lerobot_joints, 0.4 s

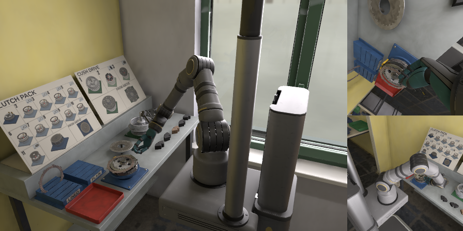R joints 60 42 25 109 35 58 41, 426 -66 110, 27 96 -6, 0 -6 -100, 0, tips 13 37 104, 20 44 105, 5 43 105. Torso joints 568. Base. Camera -181 780 744, 40 -81 -42, -90 -43 -2
{"j1.pos": 59.8, "j2.pos": 41.9, "j3.pos": 24.8, "j4.pos": 109.1, "j5.pos": 35.1, "j6.pos": 57.8, "j7.pos": 41.3, "grip.pos": 0, "thumb_x.pos": 13.0, "thumb_y.pos": 36.8, "thumb_z.pos": 103.8, "index_x.pos": 19.6, "index_y.pos": 44.3, "index_z.pos": 105.0, "middle_x.pos": 5.3, "middle_y.pos": 43.5, "middle_z.pos": 104.6, "t1.pos": 568.0, "forward.pos": 0.0, "left.pos": 0.0, "turn_left.pos": 0.0}

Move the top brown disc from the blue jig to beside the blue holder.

{"j1.pos": 42.5, "j2.pos": 35.4, "j3.pos": 22.7, "j4.pos": 100.5, "j5.pos": 13.9, "j6.pos": 62.1, "j7.pos": 46.0, "grip.pos": 14, "thumb_x.pos": 13.0, "thumb_y.pos": 27.7, "thumb_z.pos": 104.7, "index_x.pos": 20.0, "index_y.pos": 51.4, "index_z.pos": 106.0, "middle_x.pos": 5.3, "middle_y.pos": 51.1, "middle_z.pos": 105.6, "t1.pos": 568.0, "forward.pos": 0.0, "left.pos": 0.0, "turn_left.pos": 0.0}
